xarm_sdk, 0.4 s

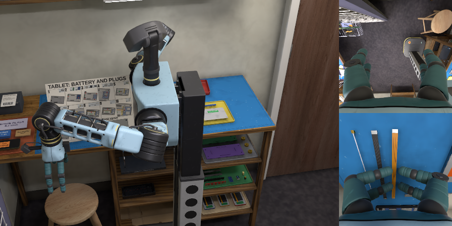R 56 -634 859, 0 0 -100, -5 100 0, 9, tips 19 -12 109, 19 13 109, -19 13 109, -19 -13 109. L 387 408 1288, 0 0 -100, 0 -100 0, 112, tips 19 66 131, 19 -66 131, -19 -66 131, -19 66 131. Base. Camera 177 1414 2227, -11 -80 -59, -99 13 1
right.set_servo_cartesian([55.9, -633.8, 859.4, 179.8, 0.3, -177.3])
right.set_gripper_position(69)
right.move_thumb(18.6, -12.5, 109.1)
right.move_index(18.6, 12.7, 108.8)
right.move_middle(-18.6, 12.7, 109.0)
right.move_ring(-18.6, -12.6, 109.1)
left.set_servo_cartesian([386.8, 408.4, 1288.4, 180.0, 0.1, 0.0])
left.set_gripper_position(850)
left.move_thumb(18.6, 66.1, 131.1)
left.move_index(18.6, -66.1, 131.0)
left.move_middle(-18.6, -66.1, 131.0)
left.move_ring(-18.6, 66.1, 131.0)
base.move(0.0, 0.0, 0.0)

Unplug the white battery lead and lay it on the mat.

right.set_servo_cartesian([105.7, -625.8, 869.7, 179.8, 0.2, -177.3])
right.set_gripper_position(19)
right.move_thumb(18.6, -9.5, 108.6)
right.move_index(18.6, 9.1, 107.7)
right.move_middle(-18.6, 8.1, 107.8)
right.move_ring(-18.6, -7.8, 107.8)
left.set_servo_cartesian([386.7, 408.9, 1288.2, 179.9, 0.1, 0.0])
